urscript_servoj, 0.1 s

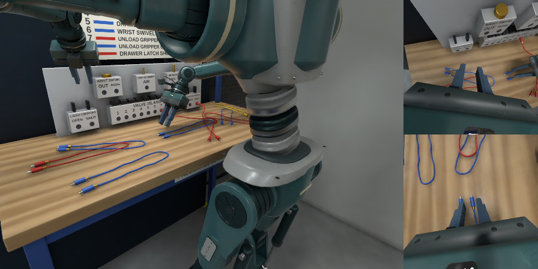R joints 66 26 -90 92 89 -50 -37, 426 36 51, -7 57 -82, 99 10 -1, 26. L joints 104 74 -106 118 81 -55 21, 488 285 229, 50 -24 -83, -43 -90 0, 26. Torso joints 485. Base. Camera -289 499 345, 68 -63 -38, -67 -74 3
servoj([1.1456, 0.4567, -1.5756, 1.6052, 1.5450, -0.8795, -0.6453]) # right
rq_move(196) # right
servoj([1.8221, 1.2965, -1.8489, 2.0528, 1.4087, -0.9523, 0.3740]) # left
rq_move(196) # left
set_torso([0.485])
set_base([0.000, 0.000, 0.0000])

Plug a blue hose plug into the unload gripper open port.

servoj([1.1268, 0.4420, -1.5808, 1.5796, 1.5368, -0.8667, -0.6587]) # right
set_base([0.000, 0.000, -0.0001])
